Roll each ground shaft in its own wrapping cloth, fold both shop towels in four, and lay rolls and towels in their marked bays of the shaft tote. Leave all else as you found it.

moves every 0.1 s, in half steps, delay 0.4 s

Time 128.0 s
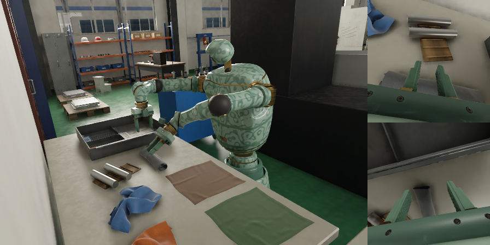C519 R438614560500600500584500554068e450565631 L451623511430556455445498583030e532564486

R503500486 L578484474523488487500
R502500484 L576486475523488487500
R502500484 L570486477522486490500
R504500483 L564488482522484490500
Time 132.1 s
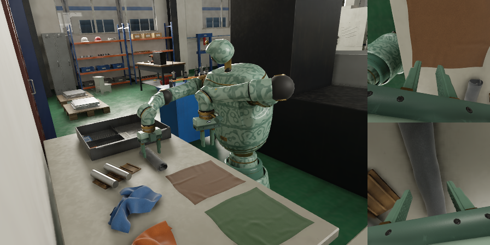C519 R451634521501600500584499554068e466575592 L519611494501600500404501471030e583545462

hold
hold
hold
R502498499500500500480
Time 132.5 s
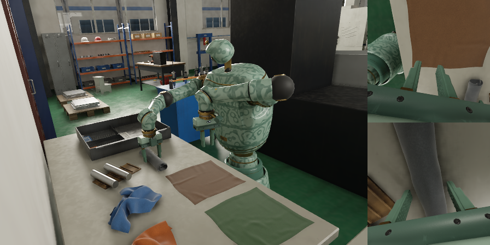C519 R451639521501600500584500554068e467579591 L519611494501600500404501471030e583545462

hold
hold
hold
hold
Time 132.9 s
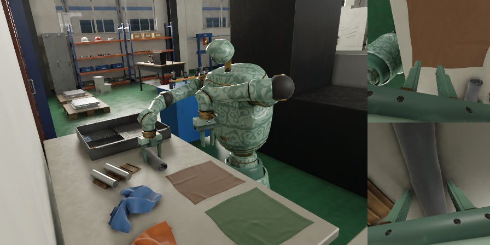C519 R451639521501600500584500554066e467579591 L519611494501600500404501471030e583545462

hold
R501500502500500500490
R501500502500500500490
R500498500500500500490
R500498500500500500490
R501498502500500500490
